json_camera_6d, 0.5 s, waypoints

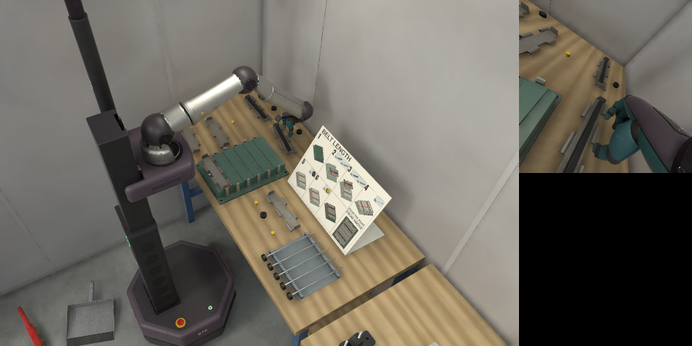R 128 -196 2058, -2 66 75, -32 -72 62, 31, tips 15 15 124, 15 78 125, 6 44 74, -10 40 66, -21 39 60. Base. Camera 1488, 1 -66 -75
{"arm": {"position": [0.128, -0.196, 2.058], "rotation": [-0.948, 0.224, -0.225, -0.317, -0.716, 0.622], "gripper": 0.031, "thumb": [0.015, 0.015, 0.124], "index": [0.015, 0.078, 0.125], "middle": [0.006, 0.044, 0.074], "ring": [-0.010, 0.040, 0.066], "little": [-0.021, 0.039, 0.060]}, "base": [0.000, 0.000, 0.000]}

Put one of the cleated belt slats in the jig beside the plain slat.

{"arm": {"position": [0.137, -0.195, 2.069], "rotation": [-0.951, 0.230, -0.206, -0.309, -0.719, 0.622], "gripper": 0.031, "thumb": [0.015, 0.015, 0.124], "index": [0.015, 0.079, 0.125], "middle": [0.006, 0.044, 0.074], "ring": [-0.010, 0.040, 0.066], "little": [-0.022, 0.039, 0.059]}, "base": [0.000, 0.000, 0.000]}
